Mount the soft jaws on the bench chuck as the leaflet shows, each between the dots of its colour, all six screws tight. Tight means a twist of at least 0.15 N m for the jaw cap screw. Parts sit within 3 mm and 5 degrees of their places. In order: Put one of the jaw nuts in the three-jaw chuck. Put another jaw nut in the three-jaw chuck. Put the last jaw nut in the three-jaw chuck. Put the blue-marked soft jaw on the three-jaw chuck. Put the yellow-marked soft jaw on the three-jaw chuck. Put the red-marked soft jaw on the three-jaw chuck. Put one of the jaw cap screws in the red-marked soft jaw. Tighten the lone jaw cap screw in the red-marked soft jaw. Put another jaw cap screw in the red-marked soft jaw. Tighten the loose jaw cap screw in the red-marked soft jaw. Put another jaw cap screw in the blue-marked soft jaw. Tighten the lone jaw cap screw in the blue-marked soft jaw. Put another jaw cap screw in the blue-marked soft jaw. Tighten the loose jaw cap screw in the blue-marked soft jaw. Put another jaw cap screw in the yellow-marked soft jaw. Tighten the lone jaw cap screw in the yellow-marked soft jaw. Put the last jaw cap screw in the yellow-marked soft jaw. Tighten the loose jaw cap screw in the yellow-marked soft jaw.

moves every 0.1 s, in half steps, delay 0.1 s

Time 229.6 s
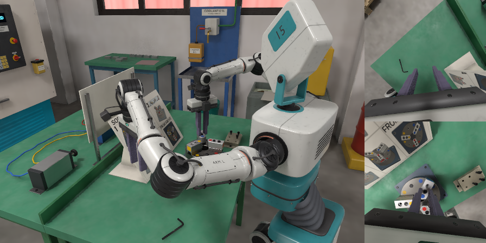C525 R519643519500600500590500543022e586570552 L460628435500600500437500578050e492593375

hold
hold
R502506501500518500500
R502506501500550500500
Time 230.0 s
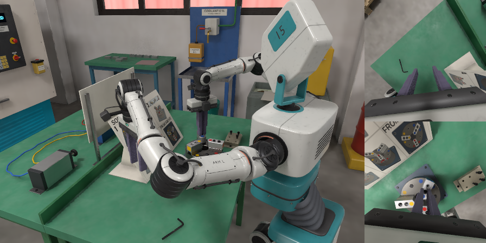C525 R519643519500600500591500542011e586570552 L460628435500600500437500578050e492593375

R502506501500570500500e504482486
R502508501500578500500
R503508499499564497500
R501508498499534497500
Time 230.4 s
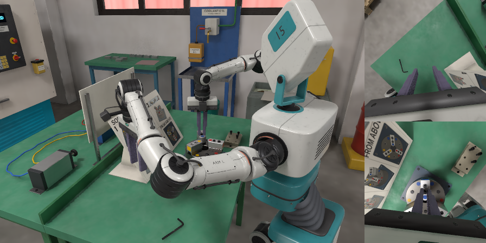C525 R519643520500600500600500495012e587567550 L460628435500600500437500578050e492594375

R501508498500512500500
hold
hold
R500500500500500500500
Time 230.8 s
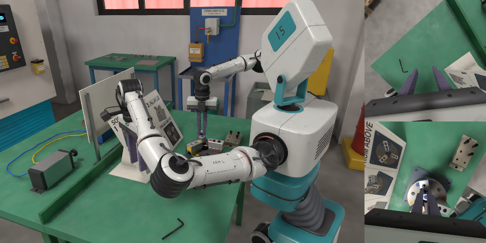C525 R519643519500600500599500486012e587567549 L460628435500600500437500578050e492594375

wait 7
R500500500500500500515
R500500500500500500512
hold
hold
hold
hold
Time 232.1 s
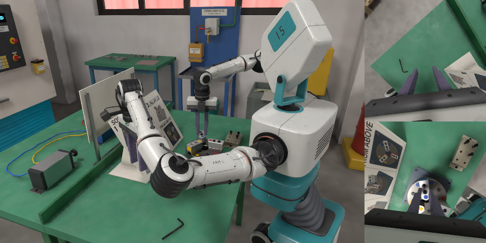C525 R519643519500600500599500486024e587567549 L460628435500600500437500578050e492593375

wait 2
R502488501
R510476504500496500500
R530470519500474500500
R555472537500448500500
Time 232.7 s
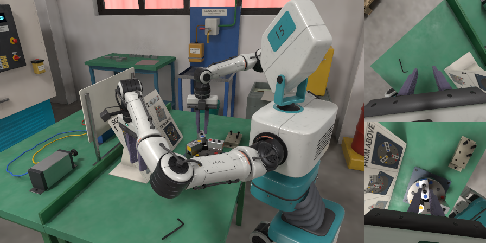C525 R520640520500600500599500490024e590566551 L460628435500600500437500578050e492594375

R569482548500426500500e565504558
R574496552500412500500e567514559
R570506550501406498500e563524557
R565512546499406497500e558532551
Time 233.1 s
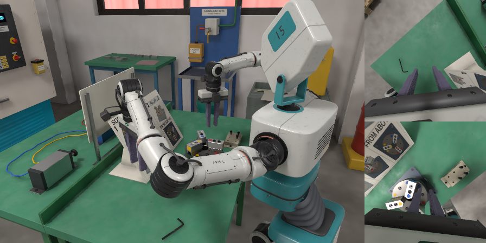C525 R533637529499600500592501538024e602567561 L460628435500600500437500578050e492594375

R561520541499406497500e554536546
R560524540501406498500e553538543
R558530539501408498500e554540539
R556534538501408498500e556544535
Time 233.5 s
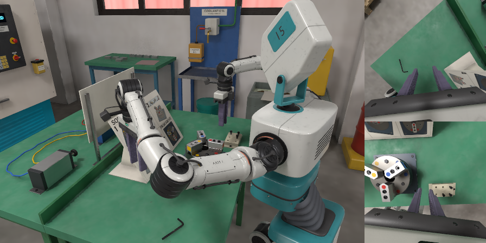C525 R547641539499600500545500589024e615574572 L460628435500600500437500578050e492594375

R558540539501406498500e558548532
R557546541500406500500e561548527
R557554541500412500500e563550524
R555558537501420498500e559548519
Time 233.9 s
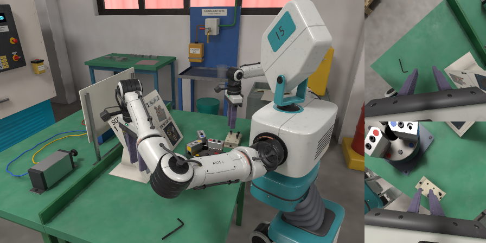C525 R561651549499600500468500595024e632588581 L460628435500600500437500578050e492594375

R539556525501444498500e538536510
R520550513501470498500
R507536504
R502524501500498500476
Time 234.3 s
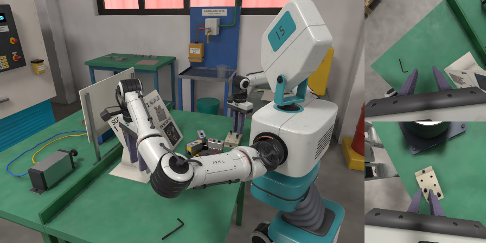C525 R568661554500600500438500578024e637593582 L460628435500600500437500578050e492594375

R500512500
hold
hold
hold
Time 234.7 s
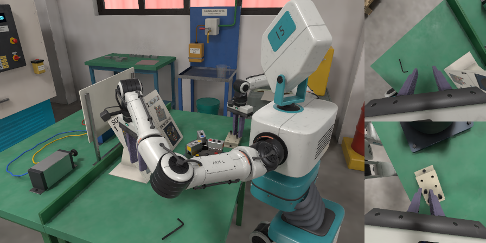C525 R568665554500600500437500578011e637595583 L460628435500600500437500578050e492593375

hold
hold
hold
R499482502
R497460501500496500500
